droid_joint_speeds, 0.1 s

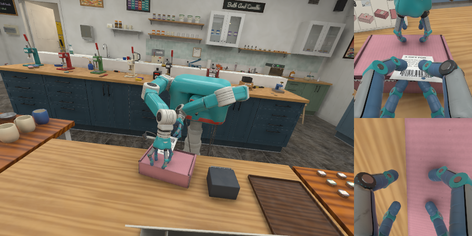R joints 93 20 -83 45 -92 74 91, 642 -81 898, 23 0 -97, -68 72 -16, 59, tips 0 -36 123, 37 0 123, 0 36 123, -37 0 123. L joints 106 3 -102 100 -146 98 84, 461 -80 938, 93 -1 -35, 24 -71 66, 26, tips 0 19 123, 20 0 123, 0 -20 123, -19 0 123. Torso joints 395. Base. Camera 1190 99 1387, -89 -20 -41, -26 96 9

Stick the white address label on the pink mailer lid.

[0.01, 0.02, 0.00, 0.02, 0.00, 0.01, 0.01, 0.53, 0.000, 0.000, 0.000, 0.000, 0.000, 0.000, 0.000, 0.000, 0.000, 0.000, 0.000, 0.000, -0.01, 0.01, 0.01, -0.01, 0.03, -0.03, -0.03, 0.79, 0.000, 0.000, 0.000, 0.000, 0.000, 0.000, 0.000, 0.000, 0.000, 0.000, 0.000, 0.000, 0.000, 0.000, 0.000, 0.00]
